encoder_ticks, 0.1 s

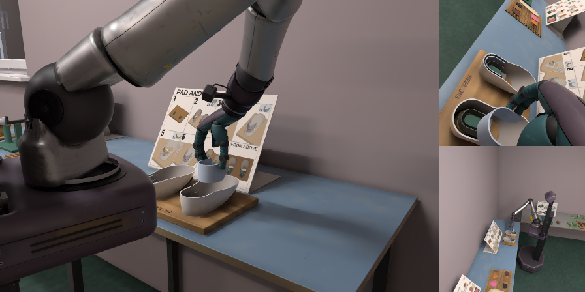R joints 50 55 71 115 -24 41 -68, 406 132 917, -1 -2 -100, -9 100 -1, 50, tips 15 14 124, 23 79 126, 6 79 125, -10 41 58, -22 42 52. Torso joints 680. Base. Camera -88 -525 1160, 60 76 -24, 79 -62 0
2613,2679,2858,3357,1780,2509,1271,50,15,14,124,23,79,126,6,79,125,-10,41,58,-22,42,52,680,0,0,2048

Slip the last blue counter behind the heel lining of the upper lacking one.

2608,2701,2869,3402,1753,2517,1244,35,15,21,124,23,74,125,6,76,124,-10,42,58,-21,41,53,680,0,0,2048
